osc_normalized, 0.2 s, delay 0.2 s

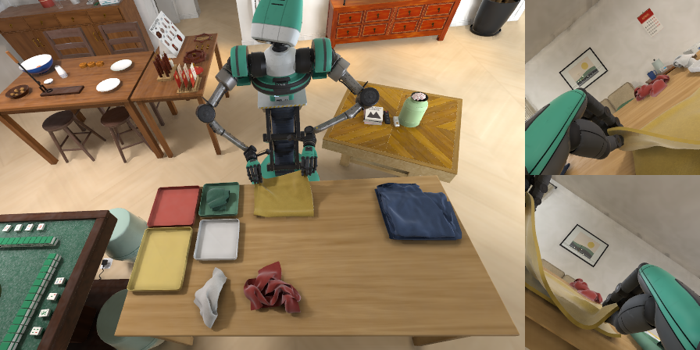R 488 -139 38, 86 18 -47, 46 10 88, 0, tips 14 37 125, 20 50 126, 3 47 125, -12 47 121, -27 49 109. L 509 89 112, 69 -10 -72, -71 10 -69, 0, tips 15 -36 125, 23 -50 126, 3 -51 125, -12 -47 122, -28 -49 109. Base. Camera 1280 -20 1108, -61 -8 -79, -1 100 -9

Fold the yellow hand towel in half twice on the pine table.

[0.019, -0.001, 0.042, -0.008, 0.051, -0.014, 1.00, 0.000, 0.000, 0.000, 0.000, 0.000, 0.000, 0.000, 0.000, 0.000, 0.000, 0.000, 0.000, 0.000, 0.000, 0.000, -0.001, 0.007, -0.020, -0.002, -0.007, 0.000, 1.00, 0.000, 0.000, 0.000, 0.000, 0.000, 0.000, 0.000, 0.000, 0.000, 0.000, 0.000, 0.000, 0.000, 0.000, 0.000, 0.000, 0.000, 0.000]
